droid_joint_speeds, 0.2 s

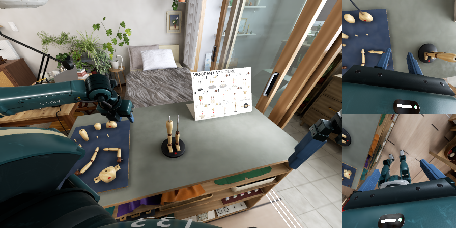R joints 95 37 -60 121 -68 115 -90, 326 -133 363, 0 0 -100, 0 -100 0, 110. L joints 80 98 -83 132 -113 74 63, 366 427 207, 39 18 -90, 43 -91 0, 45. Torso joints 490. Base. Head 31 38. Camera 103 45 570, 67 41 -62, 52 -86 0

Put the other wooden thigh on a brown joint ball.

[-0.02, 0.00, -0.01, 0.02, -0.02, -0.01, 0.00, 0.00, 0.10, 0.65, -0.47, -0.27, 0.10, -0.69, -0.93, 0.59, 0.010, 0.000, 0.000, 0.00, 0.00, 0.00]
